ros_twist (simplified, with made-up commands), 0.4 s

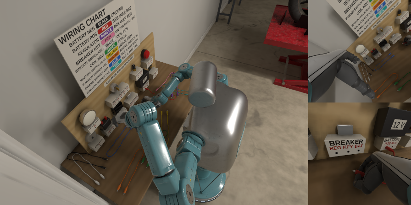R 575 -60 809, 35 46 -82, 78 -62 -2, 2, tips 18 34 106, 19 56 108, 6 45 63. L 329 341 1283, 0 0 -100, -100 0 0, 96, tips 15 12 123, 21 -106 124, 4 -106 125. Base. Camera 13 601 1927, 35 -52 -78, -87 -49 -6

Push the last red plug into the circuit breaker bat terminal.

right_twist: {linear: {x: 0.000, y: -0.001, z: 0.044}, angular: {x: 0.35, y: 0.32, z: -0.26}}
right_gripper: {position: 0.000}
right_thumb: {thumb_x: -0.001, thumb_y: -0.007, thumb_z: 0.003}
right_index: {index_x: -0.002, index_y: 0.005, index_z: 0.003}
right_middle: {middle_x: 0.000, middle_y: 0.000, middle_z: 0.008}
left_twist: {linear: {x: 0.000, y: 0.000, z: 0.000}, angular: {x: 0.00, y: 0.00, z: 0.00}}
left_gripper: {position: 0.096}
left_thumb: {thumb_x: 0.000, thumb_y: 0.000, thumb_z: 0.000}
left_index: {index_x: 0.000, index_y: 0.000, index_z: 0.000}
left_middle: {middle_x: 0.000, middle_y: 0.000, middle_z: 0.000}
cmd_vel: {linear: {x: 0.000, y: 0.000}, angular: {z: 0.000}}
